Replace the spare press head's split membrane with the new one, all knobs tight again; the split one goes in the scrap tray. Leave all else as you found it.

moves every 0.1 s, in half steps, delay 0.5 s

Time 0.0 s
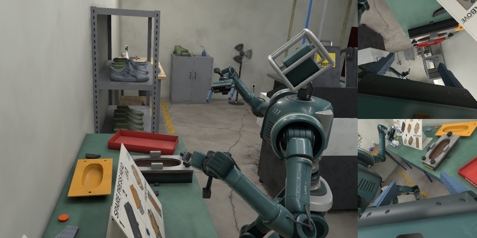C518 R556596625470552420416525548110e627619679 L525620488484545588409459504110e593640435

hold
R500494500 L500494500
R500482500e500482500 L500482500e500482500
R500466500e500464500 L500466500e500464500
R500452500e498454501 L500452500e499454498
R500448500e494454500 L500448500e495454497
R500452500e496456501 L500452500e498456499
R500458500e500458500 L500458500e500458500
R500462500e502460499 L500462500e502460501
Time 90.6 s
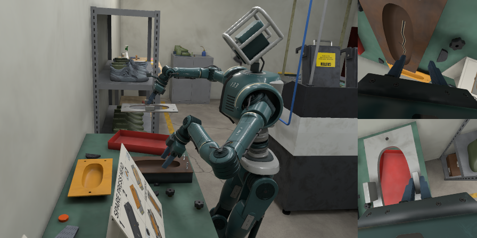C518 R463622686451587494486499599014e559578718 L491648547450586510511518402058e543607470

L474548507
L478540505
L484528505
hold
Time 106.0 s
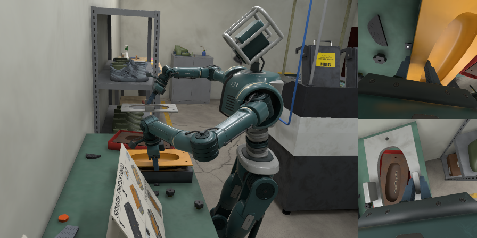C518 R463622686451587493486500599014e559577718 L485654549515596524488478597036e527597479

L506514498
L506508498
L506502498
L506498498
L502496500
L496498500
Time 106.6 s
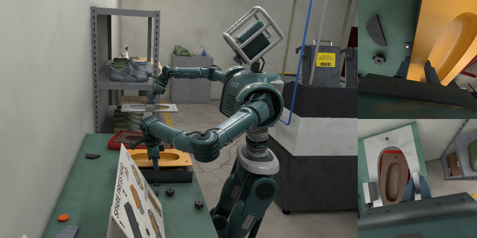C518 R463622686451587493486500599014e559577718 L485654549515595526488476596036e527597479

L494498498502500500500
L496498494
L502498494
L506498494
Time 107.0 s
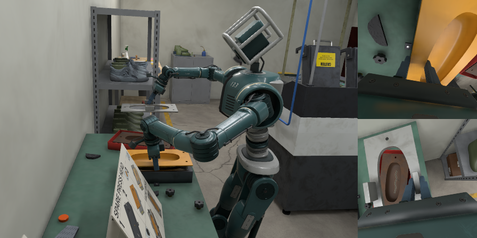C518 R463622686451587493486500599014e560577718 L485654549514596524488478597036e527597479

L508498498
L510498500
L508498504
L506498506
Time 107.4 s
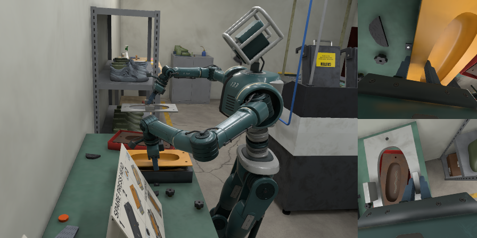C518 R462622686451587493486500599014e560577718 L484654548515596523489478597036e527597479

L504498508
L500498508
L496498508
L494498506
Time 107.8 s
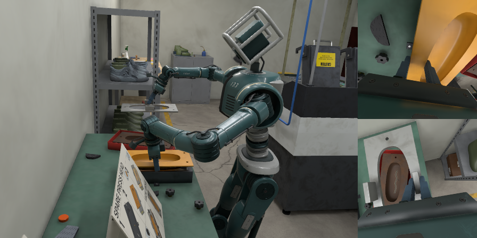C518 R463622686451587493486500599014e560577718 L486654548515596523488478597036e528597478

L494498502
L492498498
L492498496
L496498494
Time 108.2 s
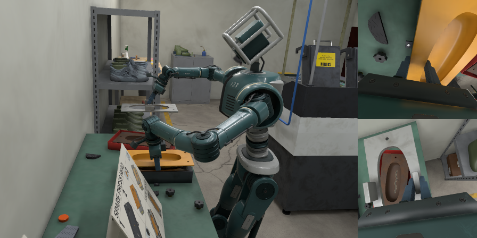C518 R463622686451587493486500599014e559577718 L486654549515596523488478597036e527597479

L500498492
L502498492
L506502498
L508506502
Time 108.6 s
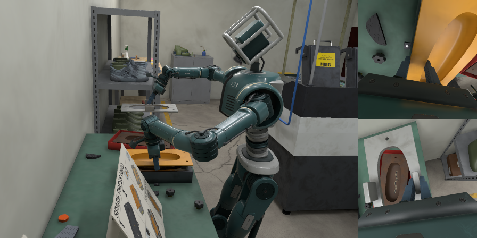C518 R463622686451587493486500599014e560577718 L485654550515596524489478597036e526597480

L508514504
L506520502
hold
L506520502
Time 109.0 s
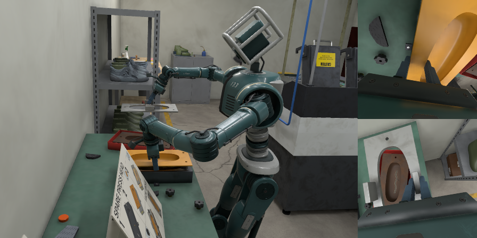C518 R463622686451587493486500599014e559577718 L484654548515596524488478597036e527597479

hold
hold
L506514502
L506508502
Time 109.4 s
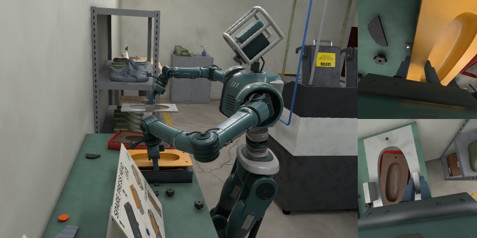C518 R463622686451587493486500599014e559577718 L485654549514596525488476596036e527597479

L506502502
L506498502
L502498502
L496498502
L494498504
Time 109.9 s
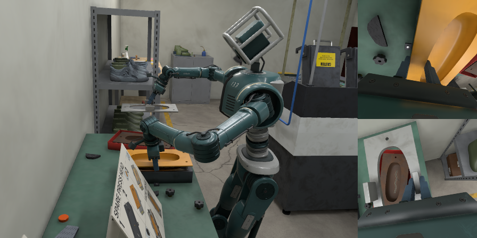C518 R463622686451587493486500599014e560577718 L485654549514596526488476596036e527598479

L496498508
L500498508
L504498506
L506498504
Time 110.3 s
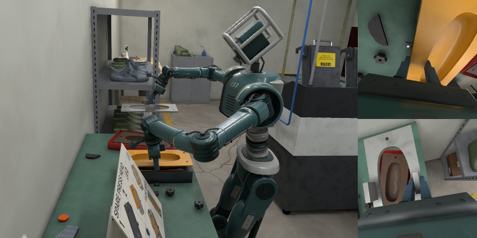C518 R463622686451587493486500599014e560577718 L485654549515596524488478597036e527597479

L508498500502502500500
L508498496
L506498492
L502498492
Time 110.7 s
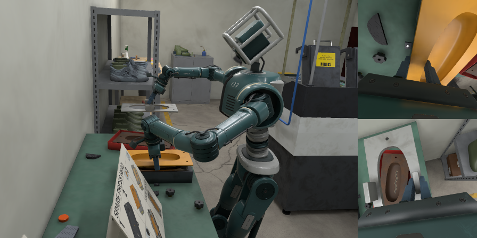C518 R463622686451587493486500599014e559577718 L485654549514596523487478597036e527597479

L498498492
L494498494
L494498494
L494498498
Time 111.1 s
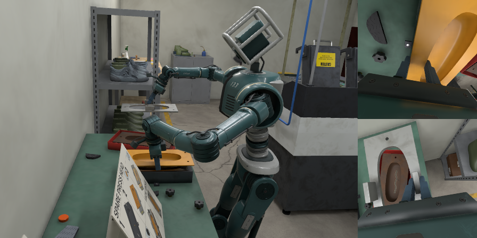C518 R463622686451587493486500599014e560577718 L486654549514596524489478597036e527597479

L492498500
L494498504
L496498506
L498498508
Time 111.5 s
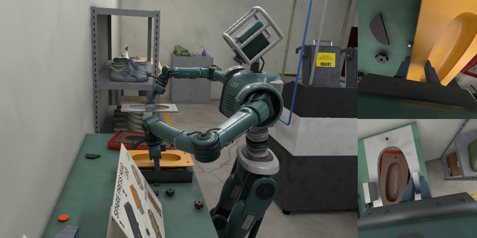C518 R463622686451587493486500599014e560577718 L486654548514596524489478597036e528597478

L500498508
L504498508
L506498506
L506502500
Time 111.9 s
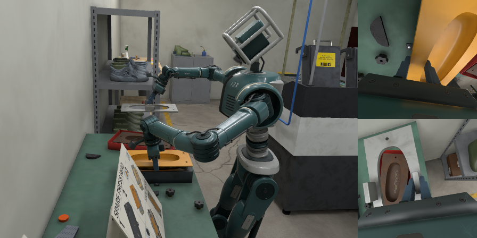C518 R463622686451587493486500599014e560577718 L485654548514596524488478597036e527597479

L506506492
L506514492
L504520494
L504520494
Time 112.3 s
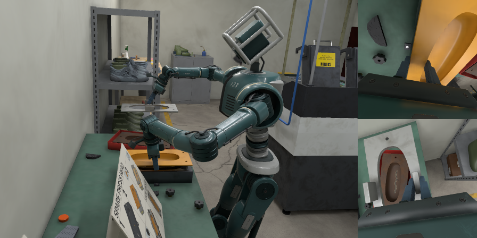C518 R463622686451587493486500599014e559577718 L485654550514596524488478597036e526597480

hold
hold
L504514494
L504508494
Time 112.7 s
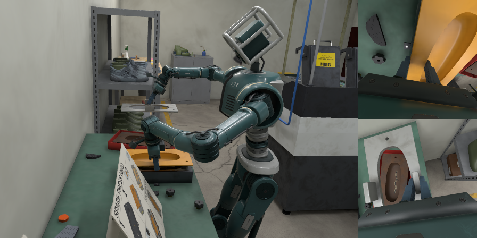C518 R463622687451587493486500599014e560577718 L485654550514596526488476596036e527598479

L504502494
L502498494
L496496496
L490498500
L490498498
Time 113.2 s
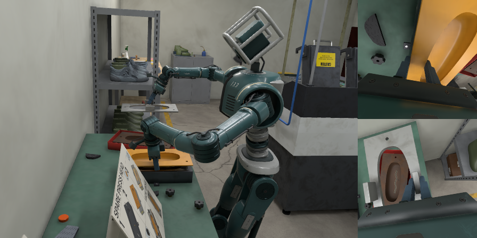C518 R463622687451587493486500599014e560577718 L485654550514595526488475596036e527598479

L496498494502500500500
L502498490
L506498492
L508498494
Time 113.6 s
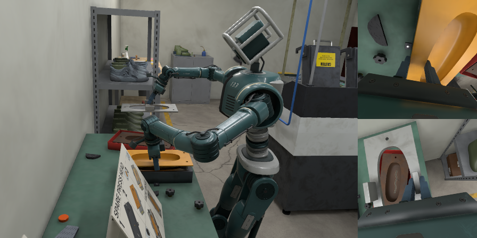C518 R463622686451587493486500599014e559577718 L485654549514596524489478597036e527597479

L510498496
L510498498
L510498500
L510498502
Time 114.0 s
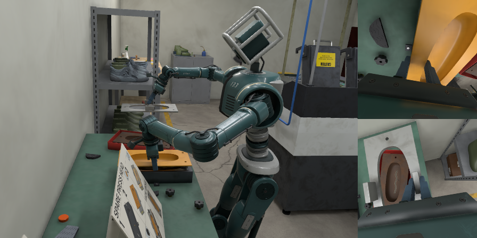C518 R463622686451587493486500599014e559577718 L484654548514596524489478597036e527597479

L510498506
L506498508
L504498508
L502498508
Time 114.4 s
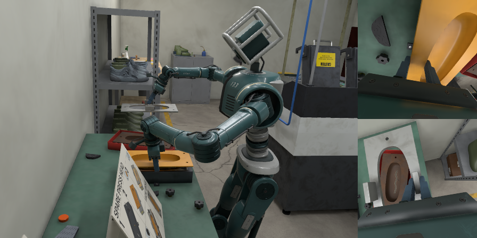C518 R463622686451587493486500599014e559577718 L485654547514596524488478597036e528597478

L500498510
L496498510
L494498508
L492498504
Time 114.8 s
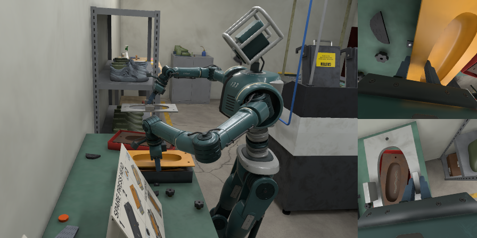C518 R463622686451587493486500599014e559577718 L487654548514596524488478597036e528597477

L492498502
L492498500
L492498498
L492498496
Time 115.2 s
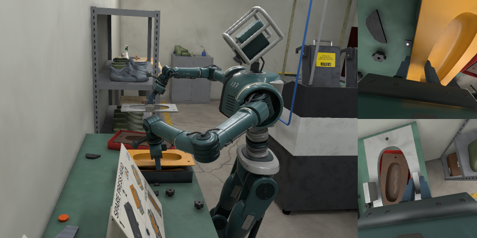C518 R463622686451587493486500599014e559577718 L487654550514596524488478597036e527598479

L494498494
L496498492
L498498490
L500498490
